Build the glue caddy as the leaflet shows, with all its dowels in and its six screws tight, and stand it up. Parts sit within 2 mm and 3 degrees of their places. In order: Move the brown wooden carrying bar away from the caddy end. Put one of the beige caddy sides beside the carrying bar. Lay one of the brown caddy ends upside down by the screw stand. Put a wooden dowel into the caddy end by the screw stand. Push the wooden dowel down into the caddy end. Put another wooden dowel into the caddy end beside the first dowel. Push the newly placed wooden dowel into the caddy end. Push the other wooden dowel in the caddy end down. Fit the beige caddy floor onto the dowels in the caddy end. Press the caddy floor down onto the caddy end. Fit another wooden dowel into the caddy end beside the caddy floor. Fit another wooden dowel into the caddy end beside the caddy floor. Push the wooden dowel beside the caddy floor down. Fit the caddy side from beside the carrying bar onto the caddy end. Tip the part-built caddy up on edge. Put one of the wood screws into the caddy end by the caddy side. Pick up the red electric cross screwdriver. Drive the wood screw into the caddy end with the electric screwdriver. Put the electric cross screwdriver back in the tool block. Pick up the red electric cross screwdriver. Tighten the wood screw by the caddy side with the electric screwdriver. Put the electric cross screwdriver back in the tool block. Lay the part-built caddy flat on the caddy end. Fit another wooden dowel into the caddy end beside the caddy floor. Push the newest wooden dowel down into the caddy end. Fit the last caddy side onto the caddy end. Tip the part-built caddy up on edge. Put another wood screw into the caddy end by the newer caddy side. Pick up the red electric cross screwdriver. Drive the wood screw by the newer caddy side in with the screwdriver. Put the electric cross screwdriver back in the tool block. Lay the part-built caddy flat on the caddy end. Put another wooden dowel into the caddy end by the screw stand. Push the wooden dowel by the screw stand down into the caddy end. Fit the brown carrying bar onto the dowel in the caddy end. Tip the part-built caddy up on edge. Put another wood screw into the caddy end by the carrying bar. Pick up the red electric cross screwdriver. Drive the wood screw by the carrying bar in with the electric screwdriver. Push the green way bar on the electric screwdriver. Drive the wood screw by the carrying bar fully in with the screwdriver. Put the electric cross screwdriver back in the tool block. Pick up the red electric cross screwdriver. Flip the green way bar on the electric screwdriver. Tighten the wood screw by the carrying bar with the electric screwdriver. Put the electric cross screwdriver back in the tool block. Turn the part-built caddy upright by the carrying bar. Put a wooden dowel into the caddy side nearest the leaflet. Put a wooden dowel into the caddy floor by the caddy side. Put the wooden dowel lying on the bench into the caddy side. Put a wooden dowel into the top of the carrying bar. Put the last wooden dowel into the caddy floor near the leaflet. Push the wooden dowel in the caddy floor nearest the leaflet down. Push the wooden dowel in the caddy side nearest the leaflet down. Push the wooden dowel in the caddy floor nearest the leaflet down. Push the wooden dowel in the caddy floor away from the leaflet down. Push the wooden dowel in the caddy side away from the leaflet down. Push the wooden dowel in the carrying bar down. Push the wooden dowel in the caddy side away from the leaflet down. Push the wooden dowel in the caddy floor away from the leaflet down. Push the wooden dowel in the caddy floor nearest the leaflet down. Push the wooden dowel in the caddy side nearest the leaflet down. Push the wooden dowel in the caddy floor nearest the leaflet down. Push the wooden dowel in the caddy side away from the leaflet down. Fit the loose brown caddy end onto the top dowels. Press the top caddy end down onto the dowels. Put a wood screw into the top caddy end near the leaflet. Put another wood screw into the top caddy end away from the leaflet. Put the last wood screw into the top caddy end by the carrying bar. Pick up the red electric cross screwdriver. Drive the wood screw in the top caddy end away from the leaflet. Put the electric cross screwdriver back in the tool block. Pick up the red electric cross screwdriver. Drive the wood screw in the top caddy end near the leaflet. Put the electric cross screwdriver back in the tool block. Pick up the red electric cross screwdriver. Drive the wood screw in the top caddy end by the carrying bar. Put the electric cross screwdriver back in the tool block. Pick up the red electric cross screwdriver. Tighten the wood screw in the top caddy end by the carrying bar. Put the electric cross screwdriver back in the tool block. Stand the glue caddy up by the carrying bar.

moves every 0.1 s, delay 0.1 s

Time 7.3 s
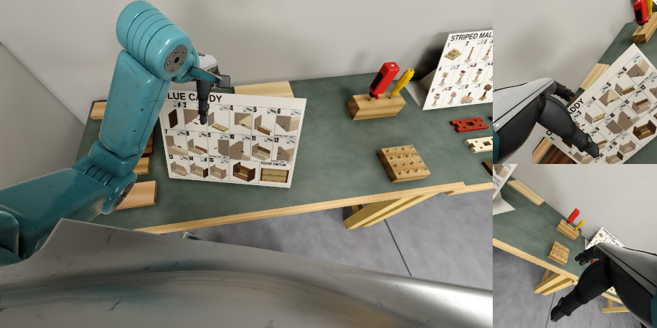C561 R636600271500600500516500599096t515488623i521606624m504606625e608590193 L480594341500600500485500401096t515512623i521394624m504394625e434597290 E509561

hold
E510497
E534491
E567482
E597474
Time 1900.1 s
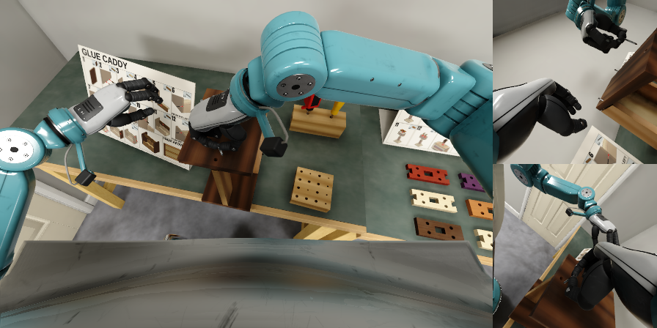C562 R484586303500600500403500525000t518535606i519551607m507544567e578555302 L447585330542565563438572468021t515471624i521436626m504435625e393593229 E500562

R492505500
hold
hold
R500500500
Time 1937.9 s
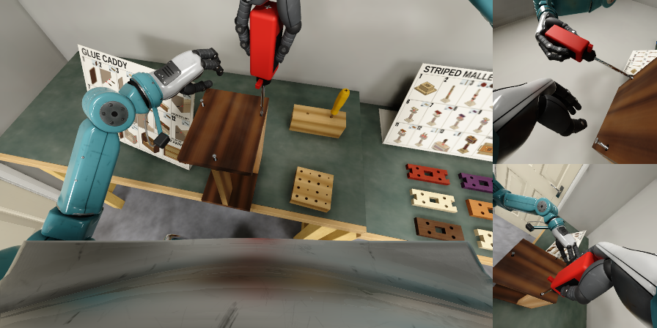C562 R506555331500600500411500545035t516522624i521571625m505572625e590536301 L479582347543565563438572468021t515471624i521436626m504435625e414601255 E500562

hold
hold
hold
hold
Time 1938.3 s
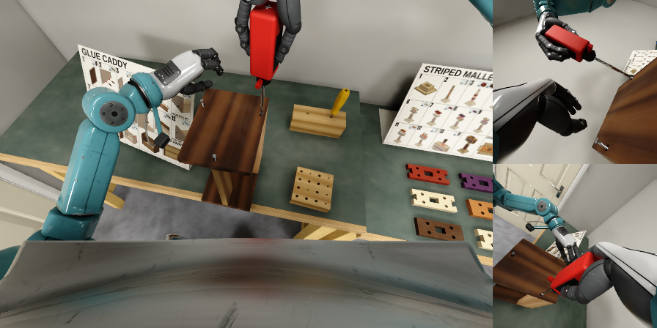C562 R506555331500600500411500545035t516522624i521571625m505572625e590536301 L479582347543565563438572468021t515471624i521436626m504435625e414601255 E500562

hold
hold
R500505501
R500506501
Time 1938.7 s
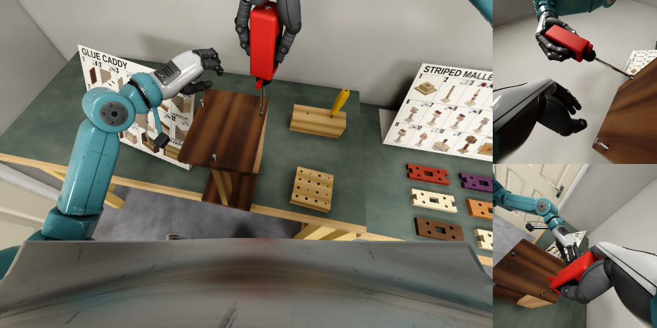C562 R506555331500600500411500545035t516522624i521571625m505572625e590536301 L479582347543565563438572468021t515471624i521436626m504435625e414601255 E500562

hold
R500507501
hold
hold
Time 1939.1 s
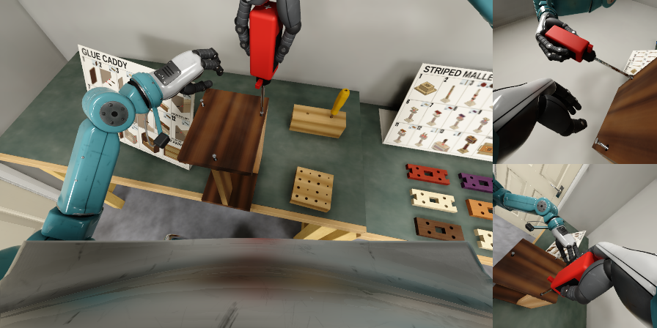C562 R506555332500600500411500545035t516522624i521571625m505572625e590537301 L479582347543565563438572468021t515471624i521436626m504435625e414601255 E500562

R500507501
hold
hold
hold
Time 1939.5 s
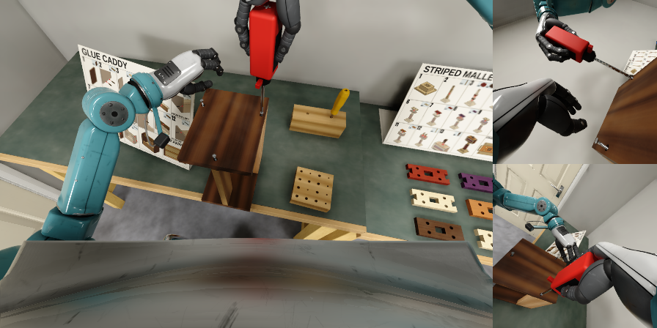C562 R506555332500600500411500545035t516522624i521571625m505572625e590537301 L479582347543565563438572468021t515471624i521436626m504435625e414601255 E500562

hold
hold
hold
hold
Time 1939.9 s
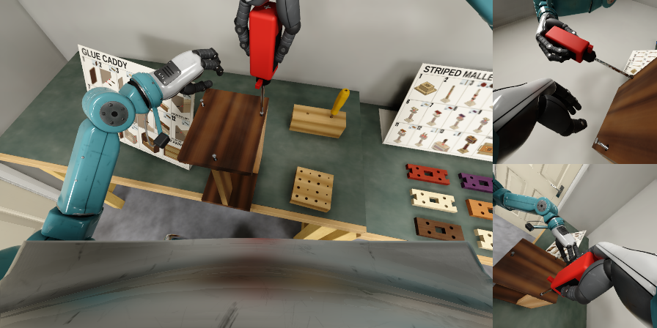C562 R506555332500600500411500545035t516522624i521571625m505572625e590537301 L479582347543565563438572468021t515471624i521436626m504435625e414601255 E500562

hold
hold
hold
Rt510547479
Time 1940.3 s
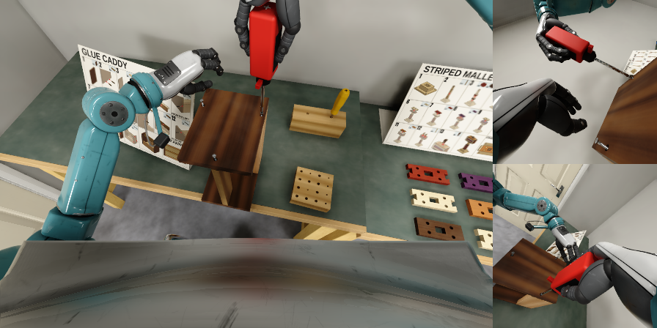C562 R506555332500600500411500545035t516522624i521571625m505572625e590537301 L479582347543565563438572468021t515471624i521436626m504435625e414601255 E500562

hold
hold
hold
hold
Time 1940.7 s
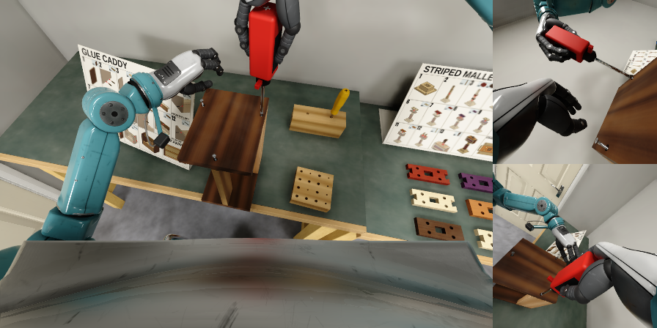C562 R506555332500600500411500545035t518521624i521571625m505572625e590537301 L479582347543565563438572468021t515471624i521436626m504435625e414601255 E500562

hold
hold
Rt506547478m499483493
hold
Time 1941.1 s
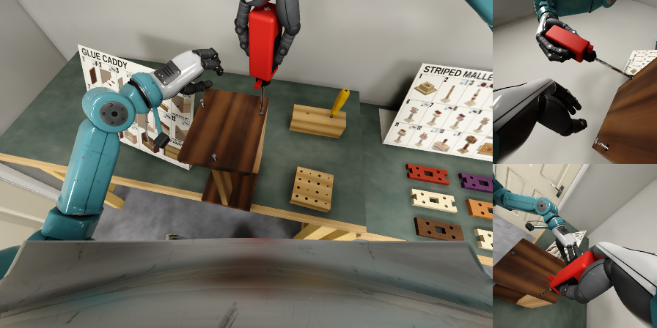C562 R506556332500600500411500545035t519521624i521571625m505571625e590537301 L479582347543565563438572468021t515471624i521436626m504435625e414601255 E500562

hold
hold
Rt505547479
hold
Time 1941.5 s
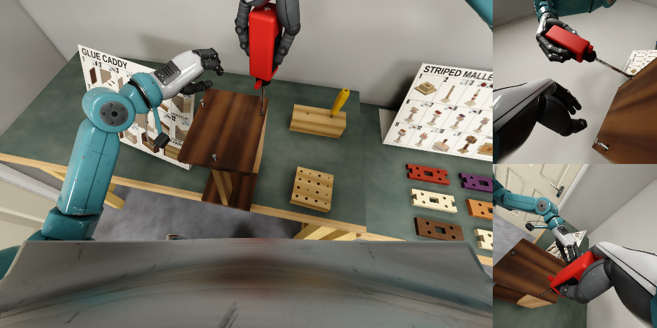C562 R506556332500600500411500545035t518521624i521571625m503571625e590537301 L479582347543565563438572468021t515471624i521436626m504435625e414601255 E500562

hold
hold
hold
hold
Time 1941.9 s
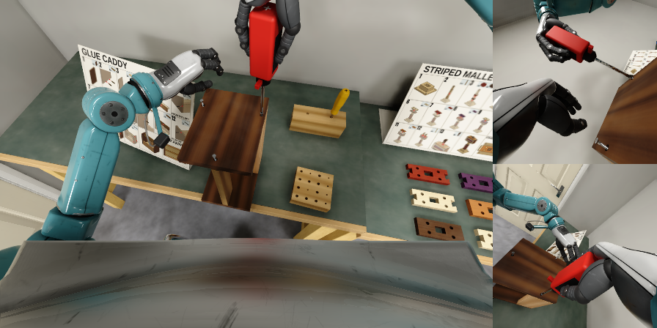C562 R506556332500600500411500545035t517521624i521571625m503571625e590537301 L479582347543565563438572468021t515471624i521436626m504435625e414601255 E500562

hold
hold
hold
hold
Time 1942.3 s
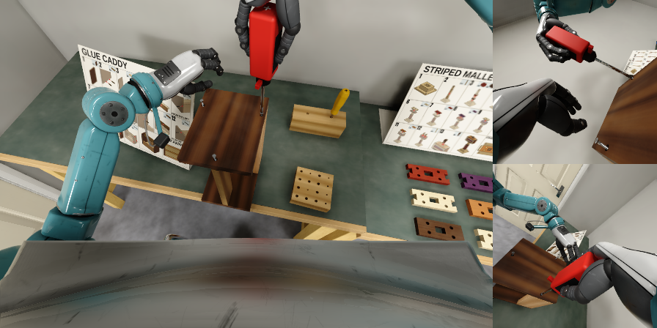C562 R506556332500600500411500545035t517521624i521571625m503572625e590537301 L479582347543565563438572468021t515471624i521436626m504435625e414601255 E500562

hold
hold
Rt505547479
hold
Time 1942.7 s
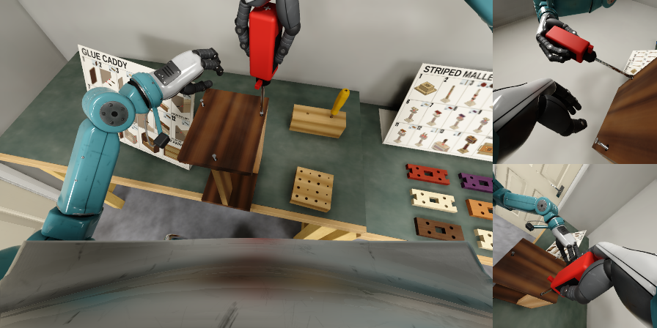C562 R506556332500600500411500545035t517521624i521571625m503572625e590537301 L479582347543565563438572468021t515471624i521436626m504435625e414601255 E500562

R501506500
hold
R501507501
hold
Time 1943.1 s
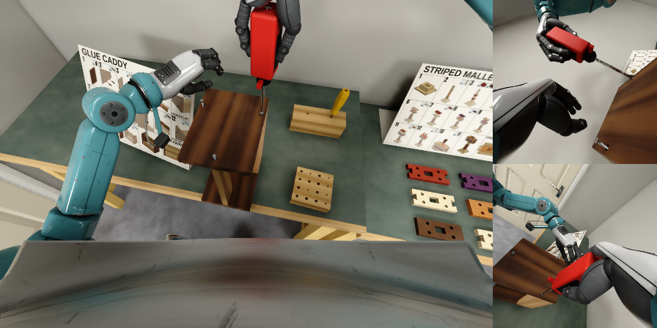C562 R506556331500600500411500545035t513522624i521571625m503573625e590537301 L479582347543565563438572468021t515471624i521436626m504435625e414601255 E500562

R501508500
R500509500t511546479m501480493
hold
hold
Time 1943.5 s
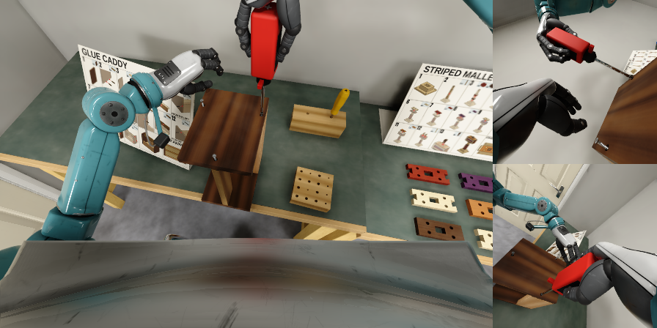C562 R506556331500600500411500545035t511522624i521571625m504574625e590537301 L479582347543565563438572468021t515471624i521436626m504435625e414601255 E500562

Rt513546479
hold
hold
hold
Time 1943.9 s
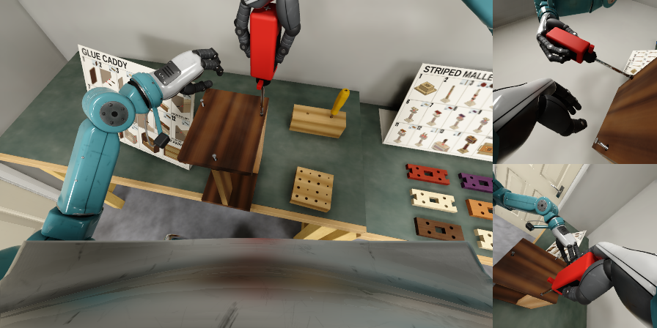C562 R506556332500600500410500545035t513522624i521571625m504573625e590537301 L479582347543565563438572468021t515471624i521436626m504435625e414601255 E500562

hold
hold
hold
hold
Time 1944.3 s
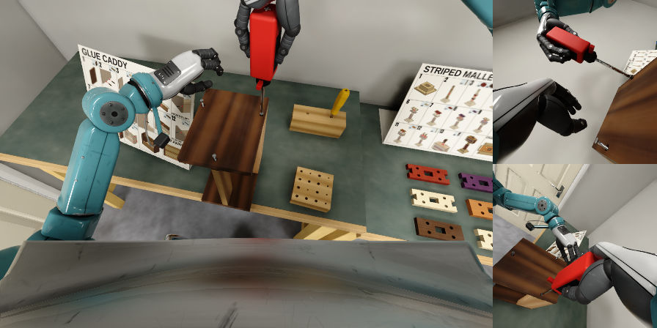C562 R506556332500600500410500545035t514522624i521571625m504573625e590537301 L479582347543565563438572468021t515471624i521436626m504435625e414601255 E500562

hold
hold
hold
hold
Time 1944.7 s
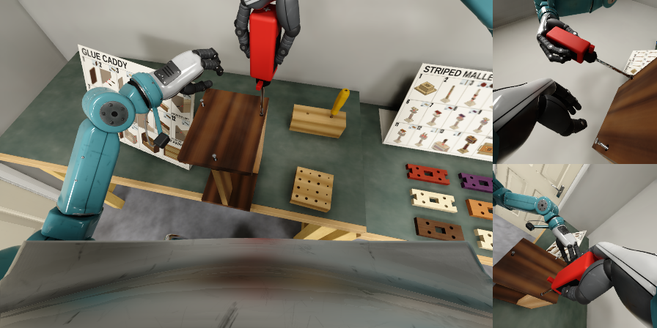C562 R506556332500600500410500545035t514522624i521571625m504573625e590537301 L479582347543565563438572468021t515471624i521436626m504435625e414601255 E500562

hold
hold
hold
hold
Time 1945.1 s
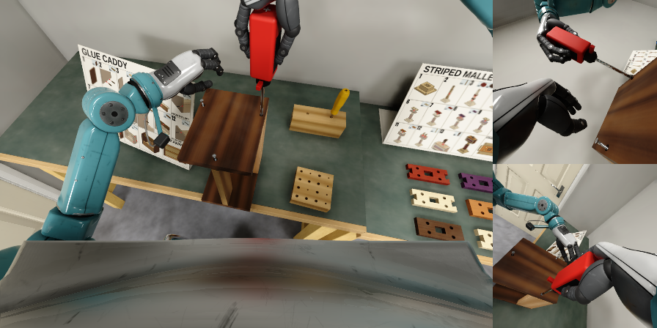C562 R506556332500600500410500545035t515522624i521571625m504573625e590537301 L479582347543565563438572468021t515471624i521436626m504435625e414601255 E500562

hold
hold
hold
Rt511547479
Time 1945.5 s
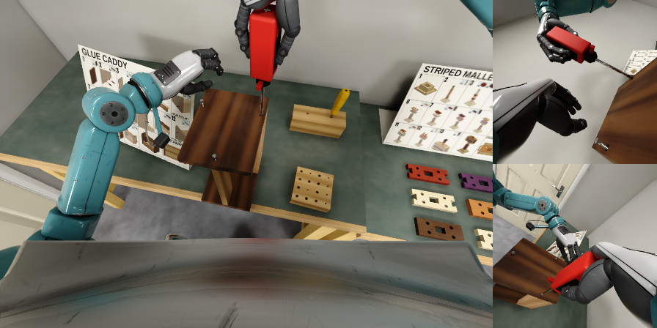C562 R506556331500600500410500545035t515522624i521571625m504573625e590537301 L479582347543565563438572468021t515471624i521436626m504435625e414601255 E500562

hold
hold
hold
hold
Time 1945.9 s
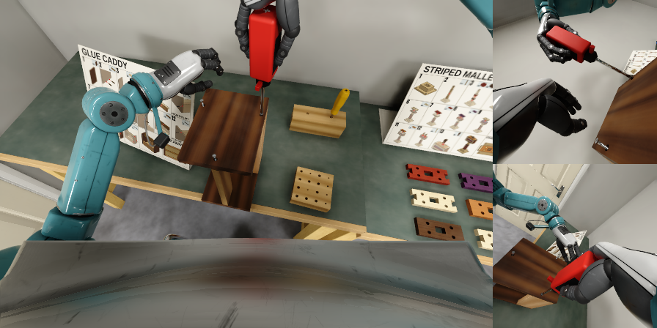C562 R506556331500600500410500545035t517521624i521571625m504572625e590537301 L479582347543565563438572468021t515471624i521436626m504435625e414601255 E500562

hold
Rt506547479m501483494
hold
hold
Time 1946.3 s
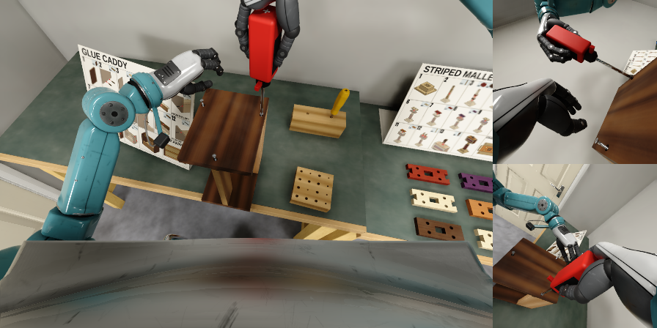C562 R506556331500600500410500545035t518521624i521571625m504572625e590537301 L479582347543565563438572468021t515471624i521436626m504435625e414601255 E500562

hold
hold
hold
hold
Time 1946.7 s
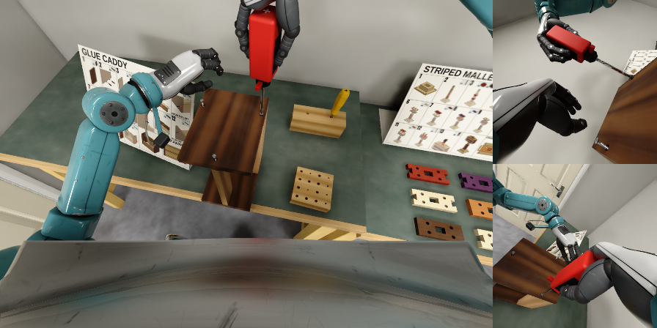C562 R506556331500600500410500545035t518521624i521571625m504572625e590537301 L479582347543565563438572468021t515471624i521436626m504435625e414601255 E500562

hold
hold
hold
R501507501t506547479m500482493
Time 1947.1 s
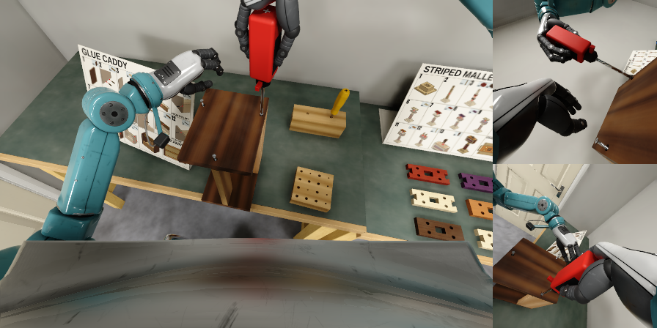C562 R506556331500600500410500545035t518521624i521571625m504572625e590537301 L479582347543565563438572468021t515471624i521436626m504435625e414601255 E500562

hold
R501508501
hold
R501509501
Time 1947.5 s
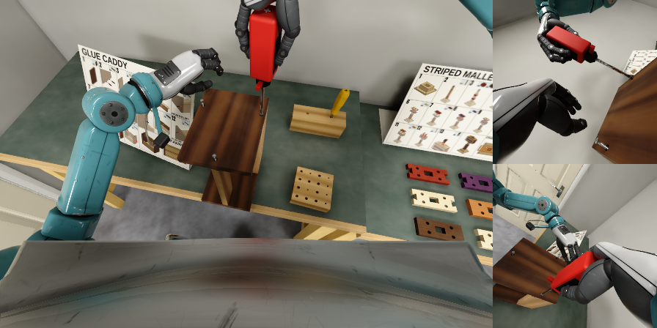C562 R506557332500600500410500544035t516521624i521571625m504572625e590538301 L479582347543565563438572468021t515471624i521436626m504435625e414601255 E500562

hold
R502509501
hold
R501509501
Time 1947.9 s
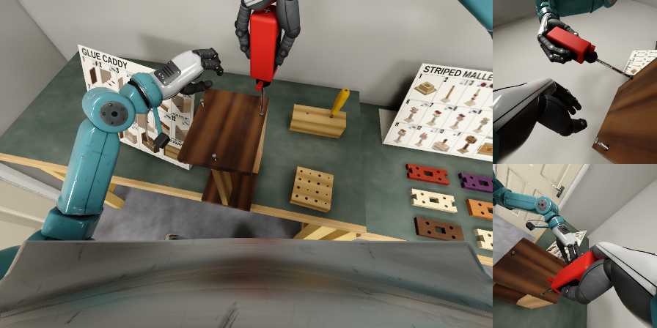C562 R506557332500600500410500544035t515522624i521571625m504573625e590538301 L479582347543565563438572468021t515471624i521436626m504435625e414601255 E500562

hold
hold
hold
hold
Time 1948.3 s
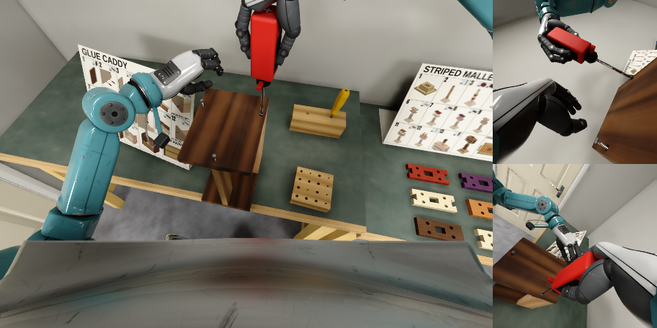C562 R506557332500600500410500544035t514522624i521571625m504573625e590538301 L479582347543565563438572468021t515471624i521436626m504435625e414601255 E500562

hold
hold
hold
hold
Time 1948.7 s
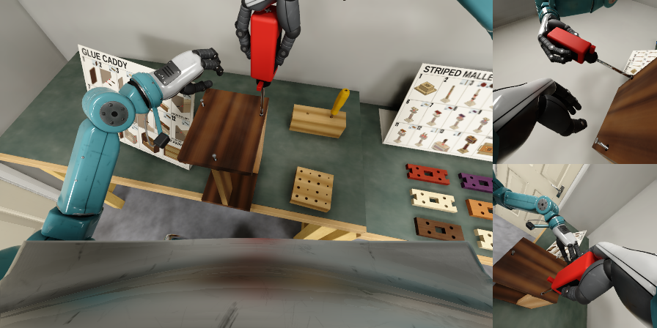C562 R506557332500600500410500544035t514522624i521571625m504573625e590538301 L479582347543565563438572468021t515471624i521436626m504435625e414601255 E500562

hold
hold
hold
hold
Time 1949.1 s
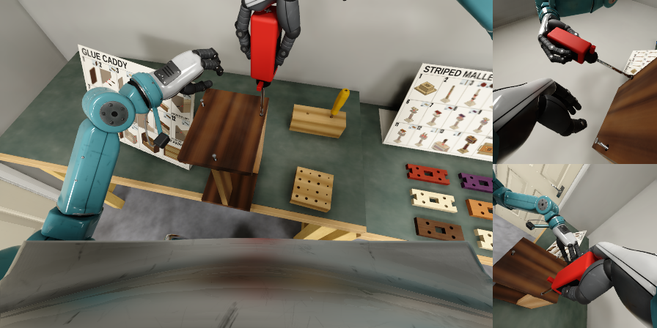C562 R506557332500600500410500544035t514522624i521571625m504573625e590538301 L479582347543565563438572468021t515471624i521436626m504435625e414601255 E500562

hold
Rt511547479i499469487
hold
hold
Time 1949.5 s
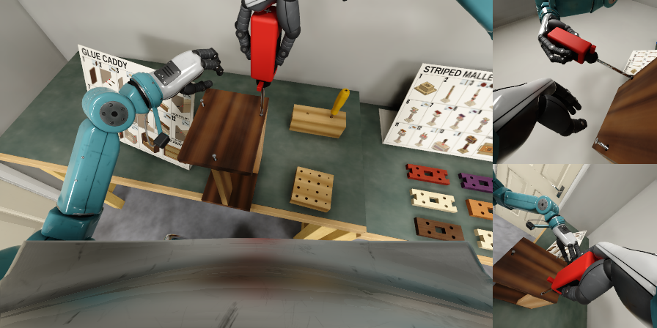C562 R506557332500600500410500544035t514521624i525570625m505573625e590538301 L479582347543565563438572468021t515471624i521436626m504435625e414601255 E500562

Rt513547478i488472488m498478492
hold
hold
hold
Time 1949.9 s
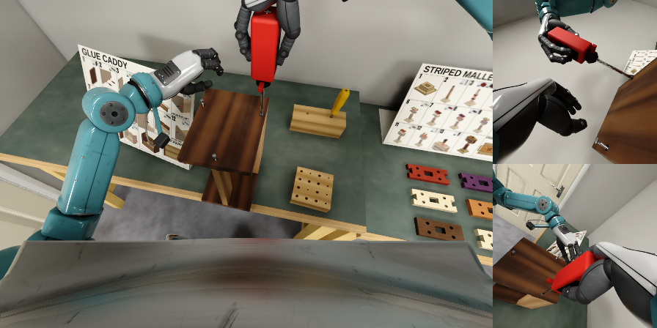C562 R506557332500600500410500544035t514521624i522570625m503573625e590538301 L479582347543565563438572468021t515471624i521436626m504435625e414601255 E500562

Rt512548478m502481493
hold
hold
hold
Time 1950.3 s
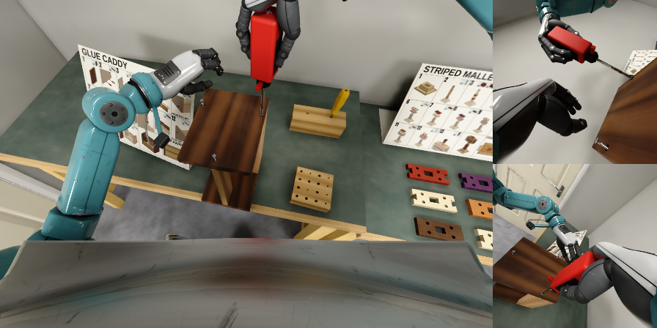C562 R506557332500600500410500544035t518521624i520571624m503571625e590538301 L479582347543565563438572468021t515471624i521436626m504435625e414601255 E500562

Rt507548478m501484494
hold
Rt505548479
hold
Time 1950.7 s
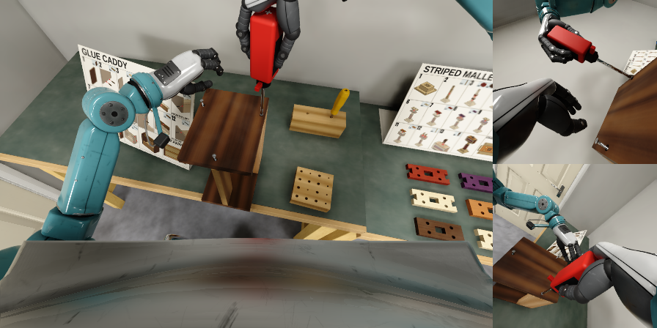C562 R506557332500600500410500544035t519521624i520571624m504571625e590538301 L479582347543565563438572468021t515471624i521436626m504435625e414601255 E500562

hold
hold
hold
hold
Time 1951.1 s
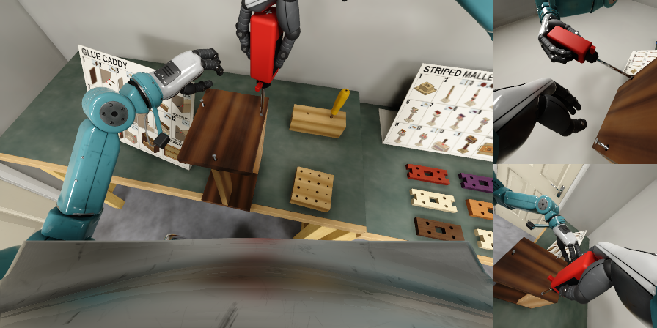C562 R506557332500600500410500544035t519521624i520571624m504571625e590538301 L479582347543565563438572468021t515471624i521436626m504435625e414601255 E500562

Rt505548479
hold
hold
hold
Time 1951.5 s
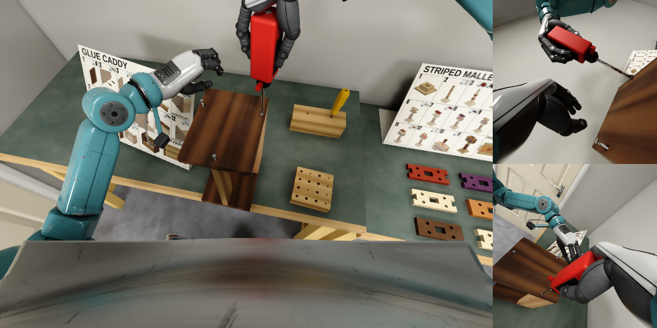C562 R506557332500600500410500544035t517521624i520570624m504571625e590538301 L479582347543565563438572468021t515471624i521436626m504435625e414601255 E500562

hold
hold
hold
hold
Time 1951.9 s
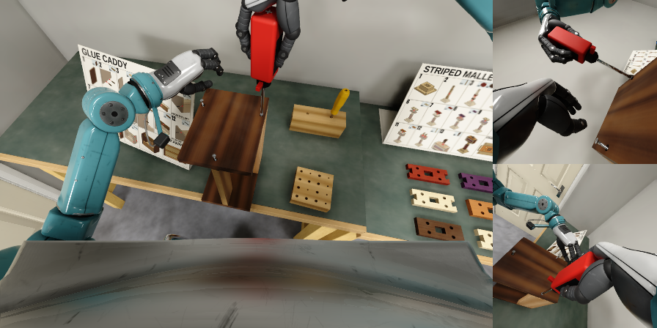C562 R506557332500600500410500544035t516521624i520570624m504571625e590538301 L479582347543565563438572468021t515471624i521436626m504435625e414601255 E500562

hold
hold
R501508501t506547479m501483494
R500509501
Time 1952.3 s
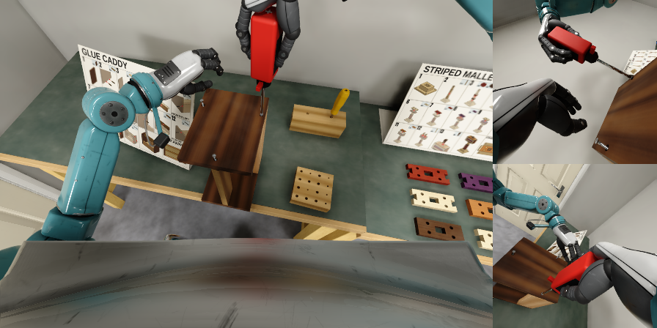C562 R506557332500600500410500544035t516521624i520570624m504571625e590538301 L479582347543565563438572468021t515471624i521436626m504435625e414601255 E500562

R500510501
hold
Rt508548478i500470489
hold
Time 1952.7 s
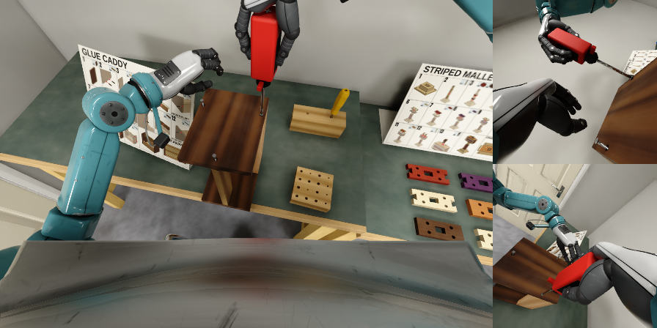C562 R506557332500600500410500544035t512521624i520570624m504573625e590538301 L479582347543565563438572468021t515471624i521436626m504435625e414601255 E500562

hold
hold
hold
R502509501
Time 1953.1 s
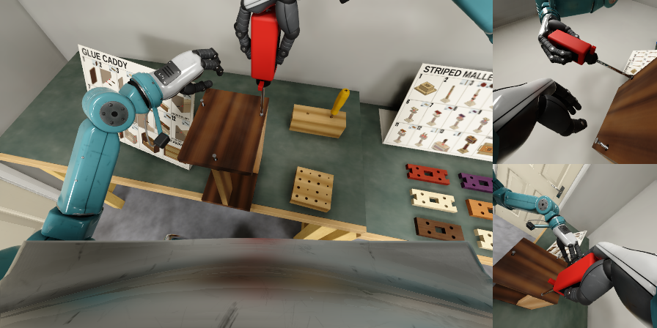C562 R506558332499600500410500544035t508522623i518571624m504574625e590538301 L479582347543565563438572468021t515471624i521436626m504435625e414601255 E500562

hold
hold
hold
hold
